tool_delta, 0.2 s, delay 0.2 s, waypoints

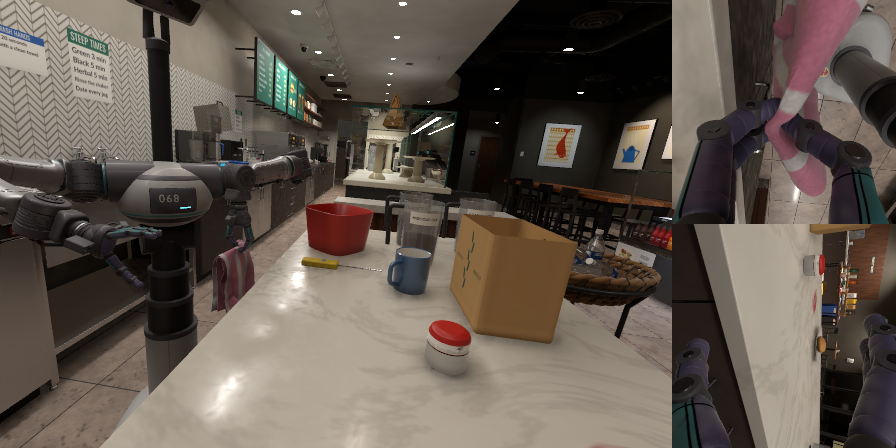R -300 194 481, 94 34 -3, 34 -94 -5, 83, tips 0 -50 96, 8 49 97, -8 49 97. L -215 243 717, 4 100 0, -99 4 13, 0, tips 0 4 93, 8 -5 95, -8 -5 95. Camera 1176, 2 22 97, 100 -8 0

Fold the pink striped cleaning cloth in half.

R501500500t500500500i500500500m500500500 L500480509502500496500t500492495i500508496m500508496
